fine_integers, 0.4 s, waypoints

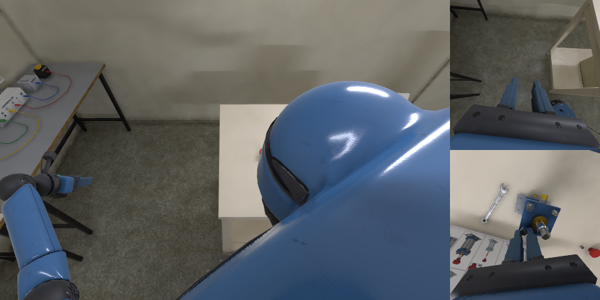R 43 -836 170, 0 -1 -100, 41 91 -1, 12. L 723 9 207, 31 -48 -82, -84 -54 0, 30. Base. Head -48 52. Camera 81 -57 876, 41 -46 -79, -74 -67 0
4326,-83620,16968,6541,30723,-89,1219,72270,863,20706,24167,-13134,7563,3036,0,0,0,-8389,9077

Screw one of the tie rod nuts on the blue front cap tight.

3586,-84057,17021,20018,24195,-51,0,72236,909,20731,24162,-13132,7568,3036,-2,-1,-1,-8372,9078
